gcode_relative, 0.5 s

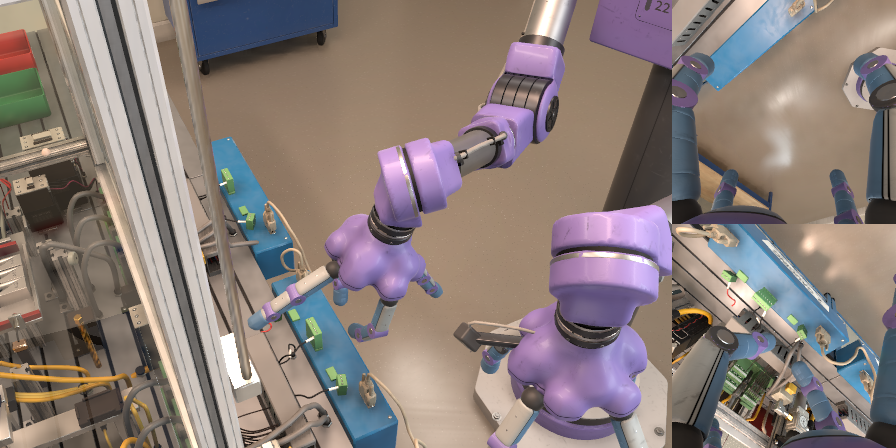R 745 -193 169, 17 -22 -96, 47 88 -12, 35, tips 0 -27 179, 145 0 159, 0 27 179, -146 0 157. L 778 137 260, -1 7 -100, -28 -96 -6, 195, tips 0 110 179, 110 0 179, 0 -110 179, -110 0 179. Camera 1239 211 986, -54 -46 -71, -64 77 -1

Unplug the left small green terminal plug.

M2
